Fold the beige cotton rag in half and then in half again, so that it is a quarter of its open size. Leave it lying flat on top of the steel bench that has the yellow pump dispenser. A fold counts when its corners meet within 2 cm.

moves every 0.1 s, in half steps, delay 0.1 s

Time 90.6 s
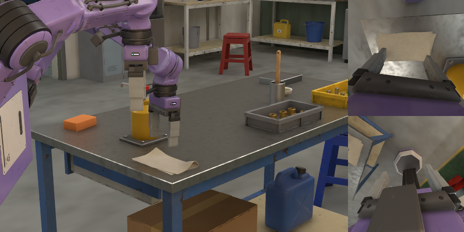C516 R477583561500600500500500400094e432535490 L488630641497600498444500583094e420542674

L493496494
hold
hold
L500500500
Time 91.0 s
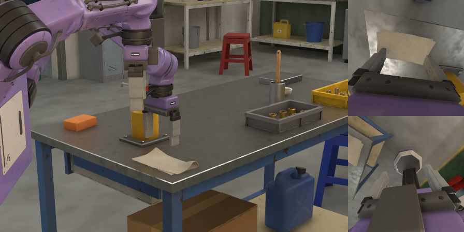C516 R477583561500600500500500400094e432535490 L487630640500600500430500572094e418538670

hold
L502504501
L505524506500502500500
L509546511500504500500e524520509
L510568515e534530512
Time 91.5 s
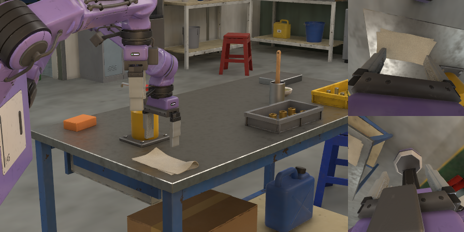C516 R477583561500600500500500400094e432535490 L488631641500600500430500572094e419538670

L511578518500504500500
L508574515
L505562510500502500500
L501546504
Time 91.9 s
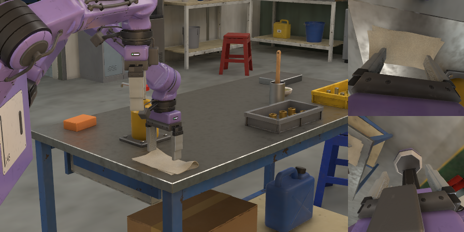C516 R477583561500600500500500400094e432535490 L489642643500600500432500573094e424542671

L500532500
L500520500
hold
L498510499
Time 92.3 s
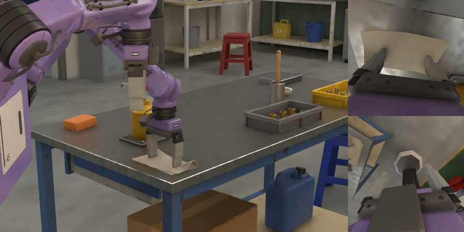C516 R476583561500600500500500400094e432535490 L490647643500600500432500573094e427544671

L498510499501500502490
L496510499501500502490
L497510497501500502490
L494510498501500502490
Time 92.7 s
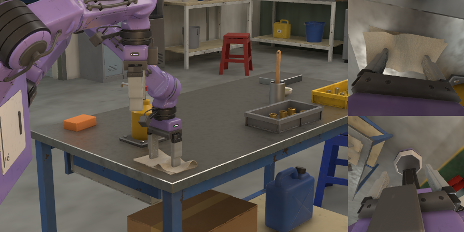C516 R476583561500600500500500400094e432535490 L490647643500600500432500573084e427544671

L494510498501500502490
L494510498501500502493
L494510498499500502490
L494510498500500500490
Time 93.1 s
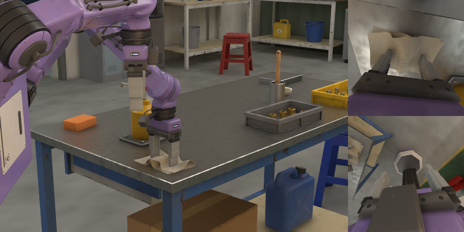C516 R476583561500600500500500400094e432535490 L489647642500600500432500573064e427544671

L494510498502500501490
L494510498502500501493
L494510498501500502490
L494510498
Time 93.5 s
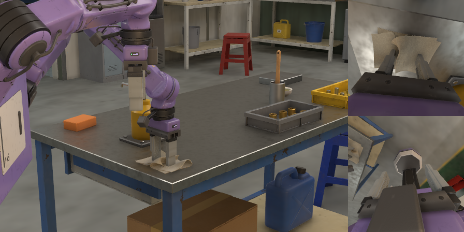C516 R476583561500600500500500400094e432535490 L489647642501600500432500573045e427543670

L494510498499500502490
L494510498499500502490
L494510498499500502490
L494510498499500502490
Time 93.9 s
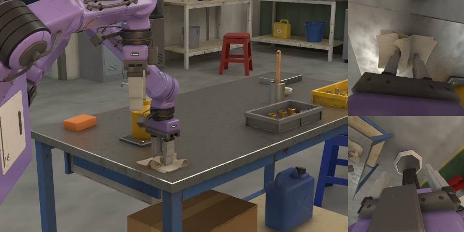C516 R476583561500600500500500400094e432535490 L488647642500600500432500573027e427543670

L494510498
hold
hold
hold
L496510499502500501503
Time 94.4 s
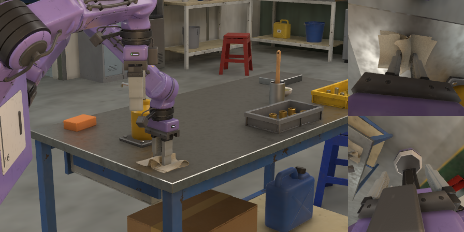C516 R476583561500600500500500400094e432535490 L488647641500600500432500573027e426543670

hold
hold
L498510499499500502497
hold
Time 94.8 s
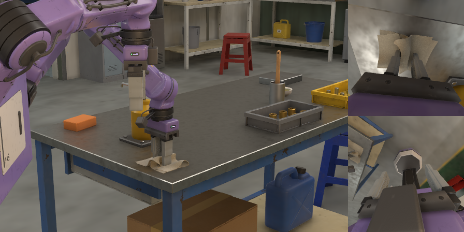C516 R476583561500600500500500400094e432535490 L488647641500600501432500573029e426543670

hold
hold
L498510499500500500493
L496510499500500500490
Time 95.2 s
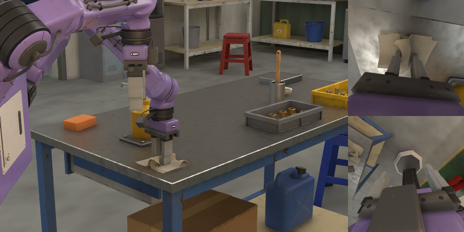C516 R476583561500600500500500400094e432535490 L488647641500600500432500574022e426543670

L494510500500500500492
L494508500
L496502499
L496498499e497502503
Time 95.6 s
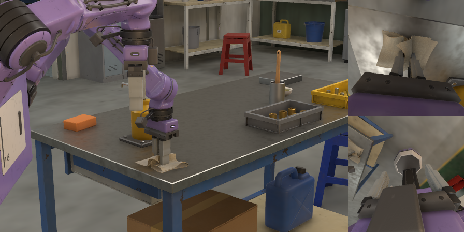C516 R476583561500600500500500400094e432535490 L487647641501600500432500574016e426543670

L498496499e499502504
Le499502504
hold
hold
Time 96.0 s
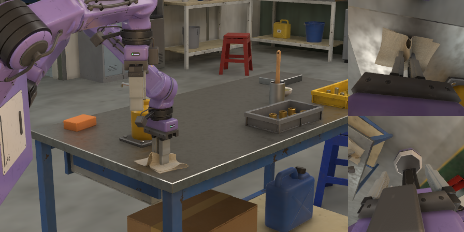C516 R477583561500600500500500400094e432535490 L487646641500600500432500574015e426543671

hold
L500500500500500500494
L501500502500500500492
L501500502500500500493
L503500503
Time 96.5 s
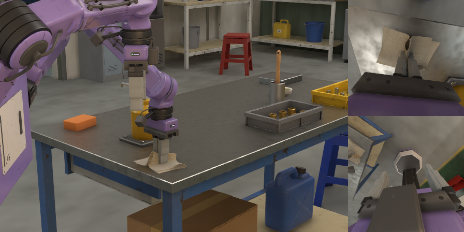C516 R477583561500600500500500400094e432535490 L487646641500600500432500574007e426543671

L502502501
L500498500
L498486499
L498468499
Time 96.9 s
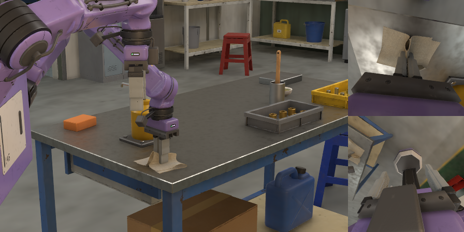C516 R477583561500600500500500400094e432535490 L487646641500600500432500574007e426543671

L500444500
L501428498
L501440498e472484502
L501462498
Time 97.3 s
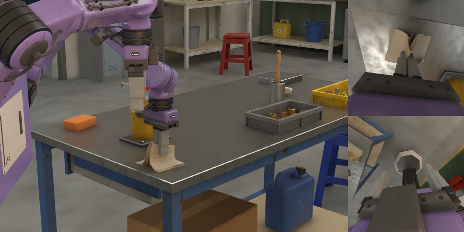C516 R477583561500600500500500400094e432535490 L487638641500600500432500574006e422540670

L500484500
hold
hold
hold
